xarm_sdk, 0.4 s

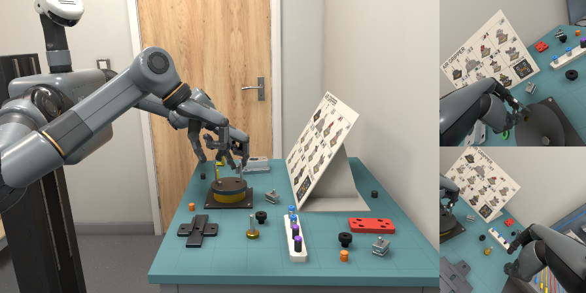R 515 -292 224, 0 0 -100, 99 17 0, 8, tips 17 29 124, 25 64 125, 6 44 75, -13 40 67. L 553 -9 103, 1 1 -100, -98 -17 -1, 0, tips 16 -36 123, 24 -57 124, 6 -45 64, -14 -42 57. Base. Camera 618 -1042 467, -11 95 -28, 99 9 -6
right.set_servo_cartesian([514.9, -292.4, 224.1, 180.0, 0.2, 99.8])
right.set_gripper_position(74)
right.move_thumb(16.9, 29.0, 123.8)
right.move_index(25.0, 63.9, 125.4)
right.move_middle(5.6, 43.8, 75.0)
right.move_ring(-13.1, 40.4, 66.8)
left.set_servo_cartesian([552.8, -9.1, 102.6, -179.5, 0.2, -80.0])
left.set_gripper_position(0)
left.move_thumb(15.6, -35.9, 122.5)
left.move_index(24.4, -56.6, 124.2)
left.move_middle(5.6, -44.8, 63.7)
left.move_ring(-13.5, -42.4, 56.6)
base.move(0.0, 0.0, 0.0)

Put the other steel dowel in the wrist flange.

right.set_servo_cartesian([514.7, -291.3, 224.6, 180.0, 0.2, 99.8])
right.set_gripper_position(79)
right.move_thumb(17.0, 28.8, 123.9)
right.move_index(25.6, 63.9, 125.4)
right.move_middle(5.6, 43.8, 75.1)
right.move_ring(-13.3, 40.3, 66.3)
left.set_servo_cartesian([550.6, -12.1, 86.1, -179.5, 0.0, -79.9])
left.move_thumb(19.8, -42.8, 120.6)
left.move_index(23.4, -48.7, 121.2)
left.move_middle(5.6, -44.9, 63.7)
left.move_ring(-13.5, -43.4, 56.6)
